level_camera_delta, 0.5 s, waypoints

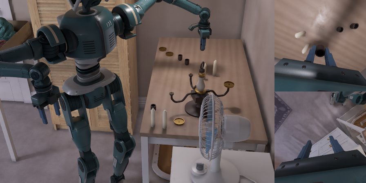R -384 858 1154, 7 100 -6, 58 1 81, 60. L 371 945 1953, 0 100 0, -7 0 100, 29. Base. Camera 1940, -2 54 84, 100 3 0

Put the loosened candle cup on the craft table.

L493557523500512500496 B500500500
